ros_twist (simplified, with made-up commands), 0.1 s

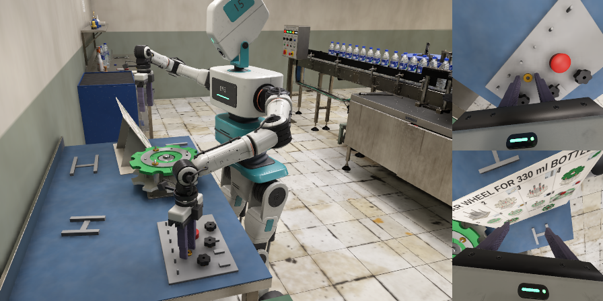R 360 -379 257, 0 0 -100, -64 -77 0, 98. L 539 454 25, 0 0 -100, -80 -60 0, 39. Base. Camera 897 1263 699, -48 -79 -37, -86 52 1

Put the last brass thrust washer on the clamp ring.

right_twist: {linear: {x: 0.000, y: 0.000, z: 0.000}, angular: {x: 0.00, y: 0.00, z: 0.00}}
right_gripper: {position: 0.098}
left_twist: {linear: {x: -0.002, y: 0.002, z: -0.007}, angular: {x: 0.00, y: 0.00, z: 0.00}}
left_gripper: {position: 0.000}
cmd_vel: {linear: {x: 0.000, y: 0.000}, angular: {z: 0.00}}
